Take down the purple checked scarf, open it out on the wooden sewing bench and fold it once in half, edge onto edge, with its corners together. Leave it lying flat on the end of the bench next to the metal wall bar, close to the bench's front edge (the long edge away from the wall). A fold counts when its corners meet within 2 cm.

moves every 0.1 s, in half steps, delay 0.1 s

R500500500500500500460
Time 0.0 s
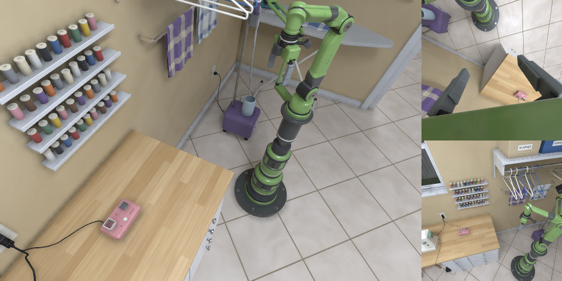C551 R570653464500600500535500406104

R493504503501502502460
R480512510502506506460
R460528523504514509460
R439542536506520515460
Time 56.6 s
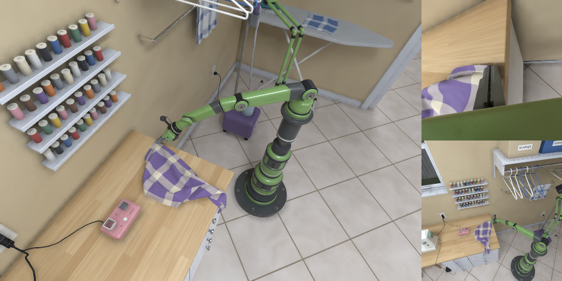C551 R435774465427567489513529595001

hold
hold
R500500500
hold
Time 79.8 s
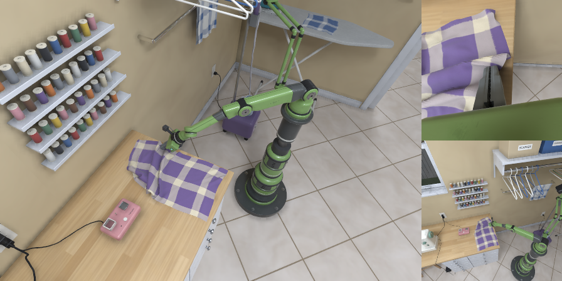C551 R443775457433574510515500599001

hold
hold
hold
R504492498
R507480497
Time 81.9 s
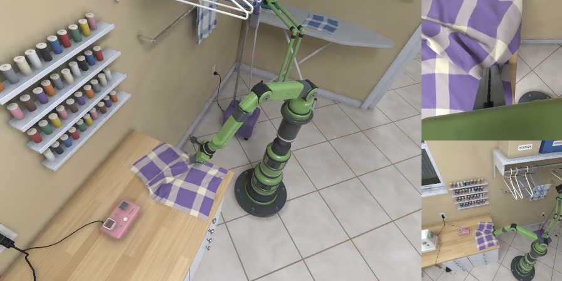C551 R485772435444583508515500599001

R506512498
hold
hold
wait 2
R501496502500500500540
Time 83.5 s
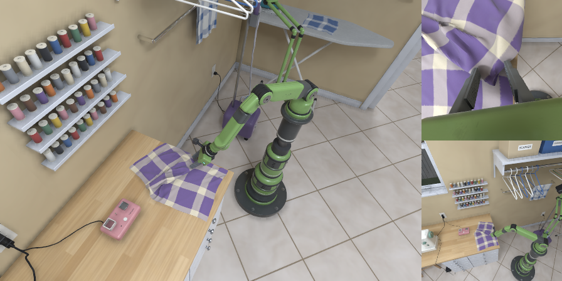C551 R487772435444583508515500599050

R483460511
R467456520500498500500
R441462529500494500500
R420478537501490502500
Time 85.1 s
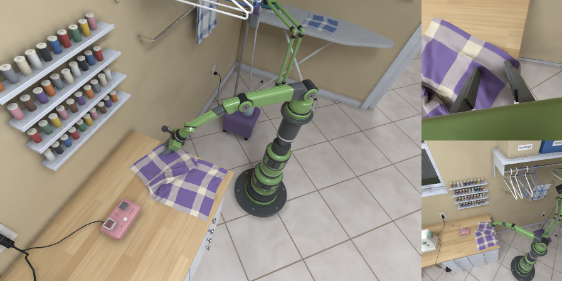C551 R448773453441581501501500600049

hold
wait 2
R500506494501498502500
R498506486500498504500
R494506470499496509500
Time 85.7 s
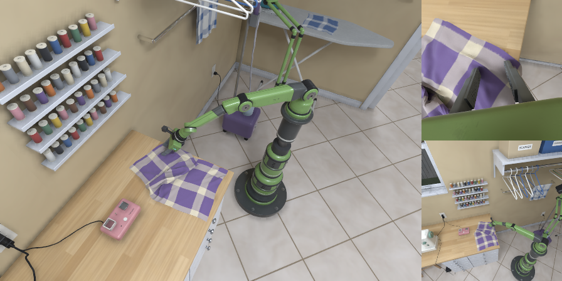C551 R447773452440580500500500600049

R489506459499494513500
R486504452499492518500
R487504449500492520500
R488504446500492522500
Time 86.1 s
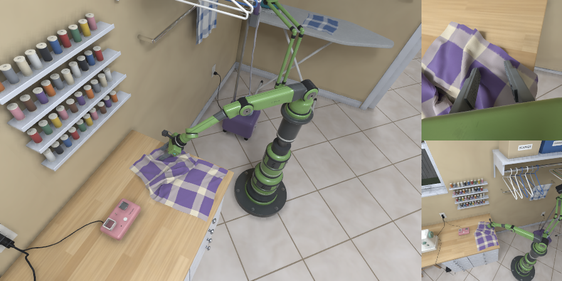C551 R444773443431572497496500600049

R490504450498492522500
R493506462498492516500
R496506474498494510500
R500506485
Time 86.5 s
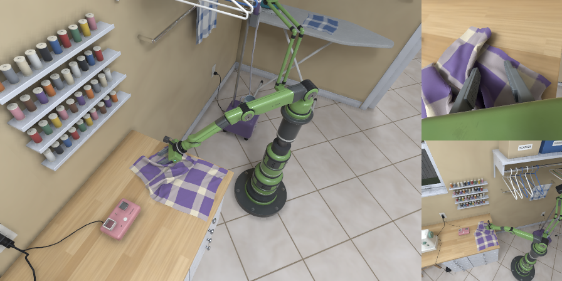C551 R442773436423563493491500600049

hold
R503508497500500500500
R504508498
hold
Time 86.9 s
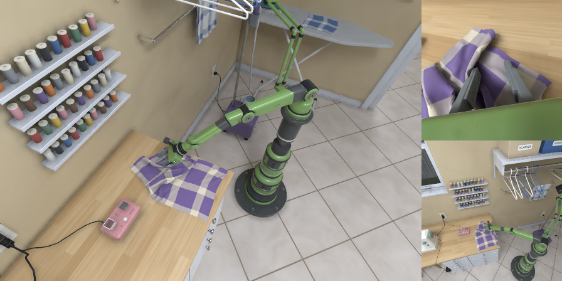C551 R442772435422562493491500600049

hold
hold
R509496507500502496500
R513484516500504489500
R517470536501510482500
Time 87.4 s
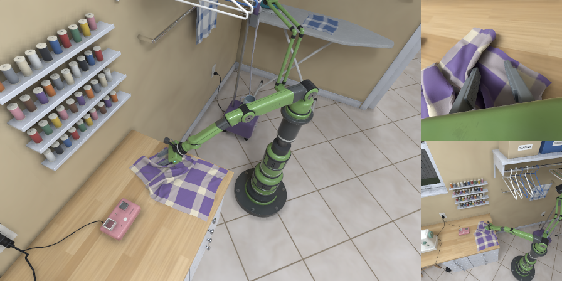C551 R443772436423563494492500600050

R520464554501516476500
R526472572500520470500
R526482578500522468500
R522492562500518474500
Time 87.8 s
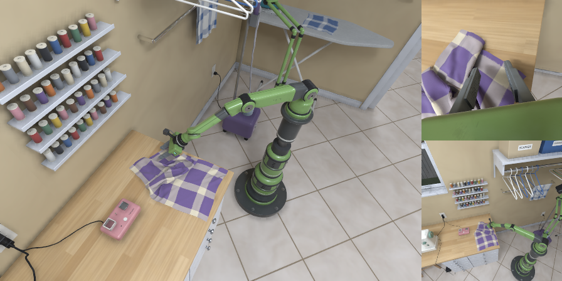C551 R447766447435576502503500600050

R515494541499514483500
R509498522
hold
hold
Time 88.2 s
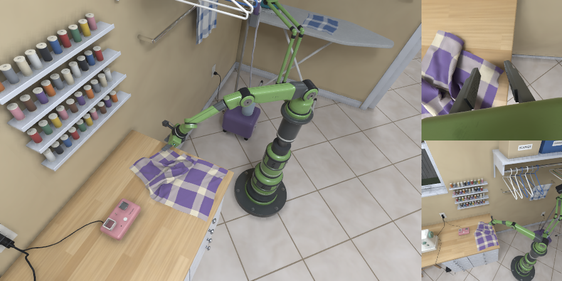C551 R450765455443582506511500599050

hold
R499508503499500498474
R500516506500500496500
R502528510500500496500
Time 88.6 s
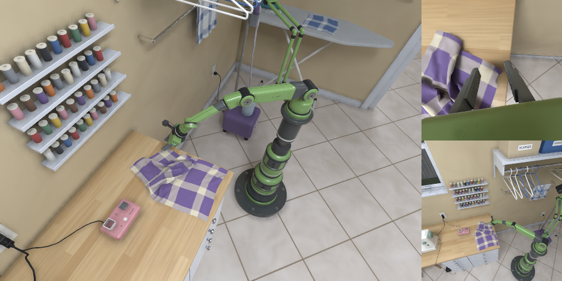C551 R450766456445583506511500599043

R502536510500500496500
R501538508
R500534504499500498500
R500524500
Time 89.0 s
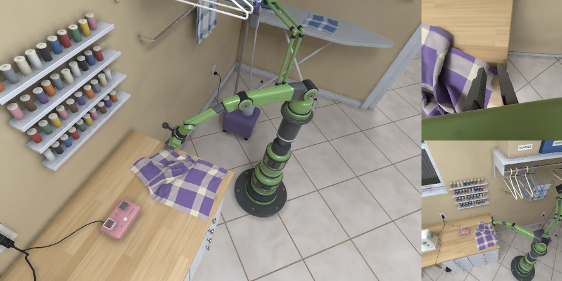C551 R450773457446584506511500599024

R500516500
R500508500
hold
hold
R501508502501500497490
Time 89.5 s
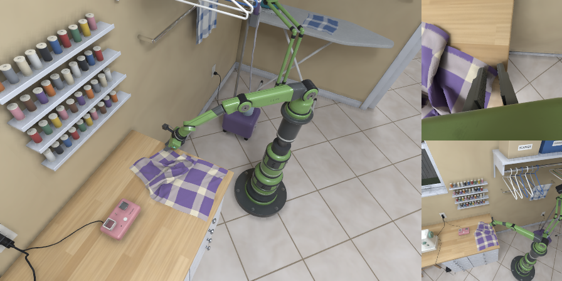C551 R450775457446584506511500599023

R501510502501500497490
R501510502500500500490
hold
R503506503502500499493
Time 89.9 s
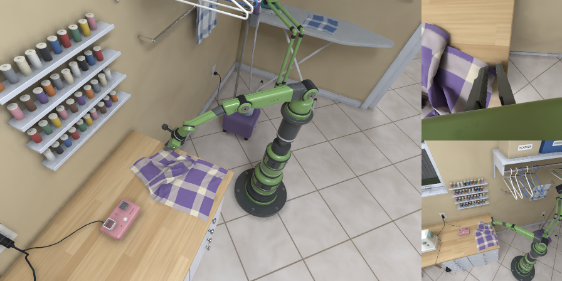C551 R449775457446584505511501599013

R503506503501500497493
R503506501501500497493
R501506502500502500494
R501504502500500500495
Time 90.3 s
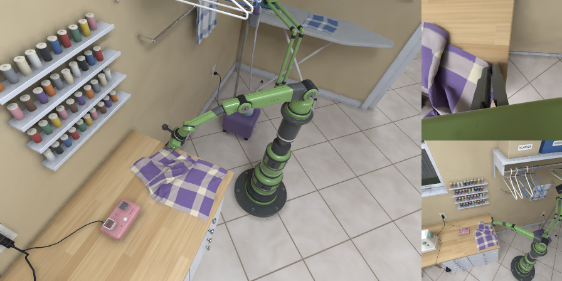C551 R450776457447584506511500599002

hold
hold
hold
R504490498
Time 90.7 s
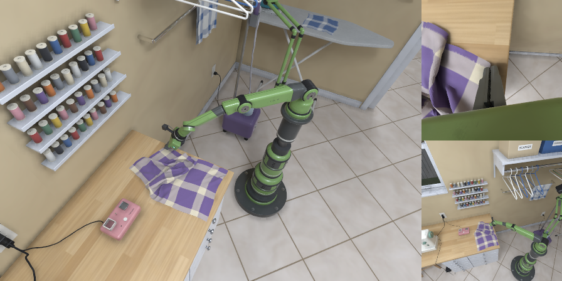C551 R449776457447584506511500599002

R507474497
R510446492
R517424489
R524408484500498496500
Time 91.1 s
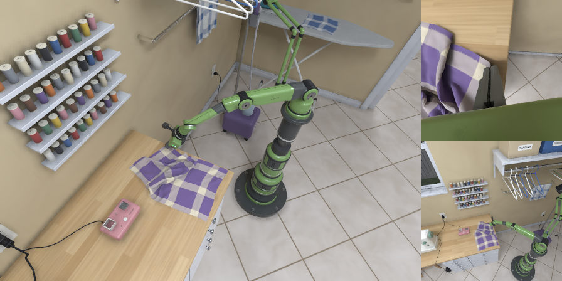C551 R451768456447584506511500599002

R533404480501496491500
R543404473500494489500
R553410467499492487500
R568426461499488483500
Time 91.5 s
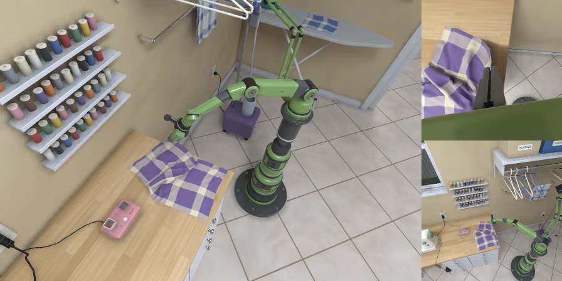C551 R458749452451587504508500600002

R581440455500486478500
R593456453500486478500
R597470451500484478500
R597492453500482480500
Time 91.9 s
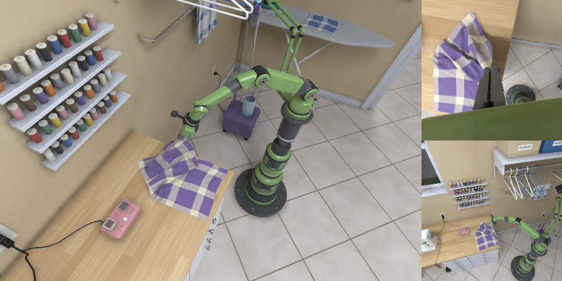C551 R475738443463593500498500600002

R595514458502482480500
R595538463501482482500
R594554465502480484500
R588564468503480486500
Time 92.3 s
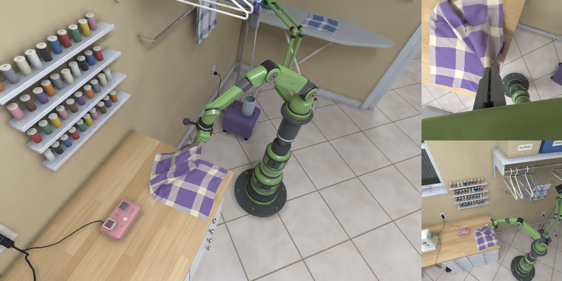C551 R495741434475597497486500599002

R581568471502482488500
R571572477502486490500
R561574481501486491500
R551574483501488493500
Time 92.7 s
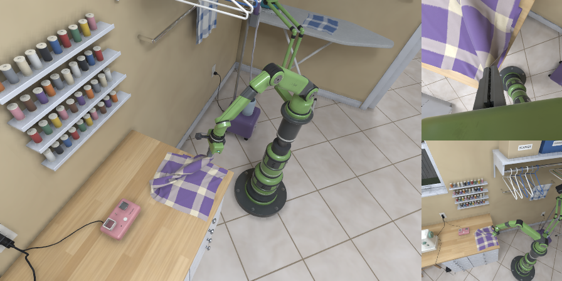C551 R510755429483598496474499597002

R544570486500492496500
R534560488501494497500
R525550492
R515536494
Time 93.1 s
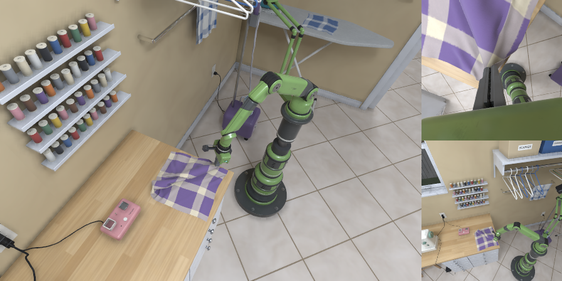C551 R519769426486599496468500595002

R509522496
R504510498
hold
hold
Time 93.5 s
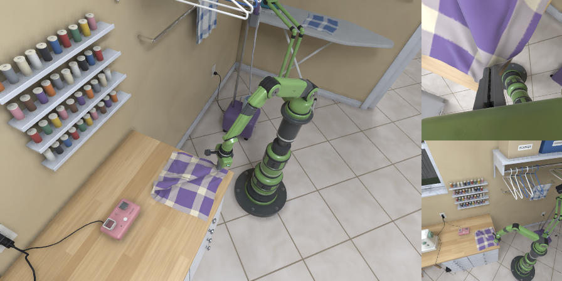C551 R520773425486599496468500595002

hold
R500496500499500498526
R502494499
R500492500500500500500
R502492499
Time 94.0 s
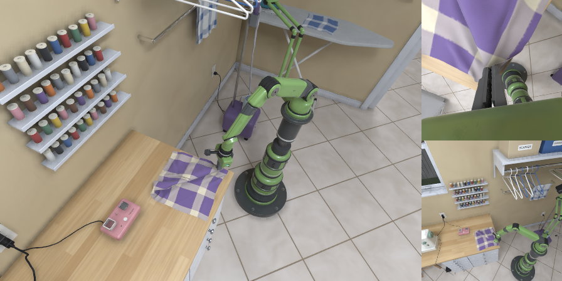C551 R521772425487599495468500595014

R500494500
hold
hold
hold
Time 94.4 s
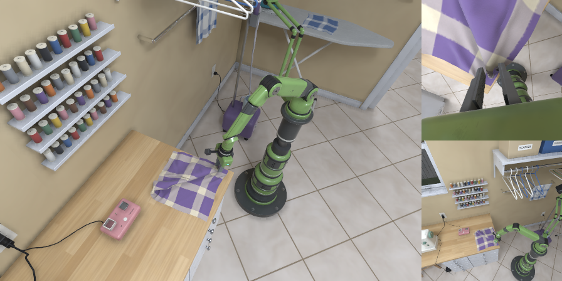C551 R521771425487599496468500595028

R500486500
R496472502
R482458508499502503500
R463452515499506507500
R435460525499512513500
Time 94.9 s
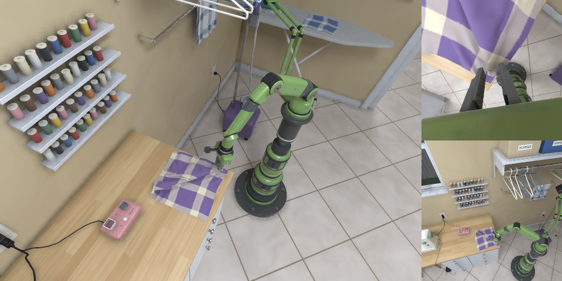C551 R518765426486599495469500595028

R412476532499518518500
R395490539498520520500
R388496542497522523500
R386498543497522523500
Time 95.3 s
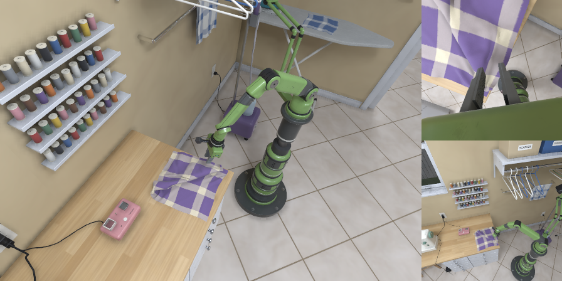C551 R500761433473596496481498598028

R386500543497522523500
R386500543497522525500
R388502542497520523500
R400508540497516519500
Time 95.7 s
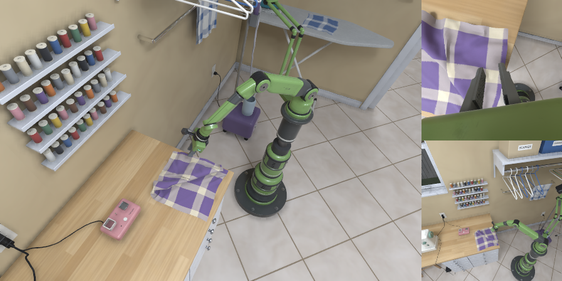C551 R477761442458591500497499600028

R413514536499512513500
R438516524499508509500
R461514516
R483508507
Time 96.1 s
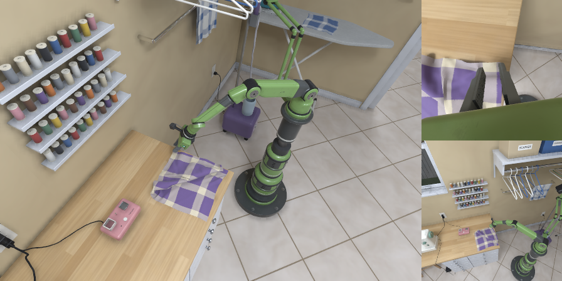C551 R462763448451587502505500600028

hold
hold
R498508501501500502496
R498518505501502502500
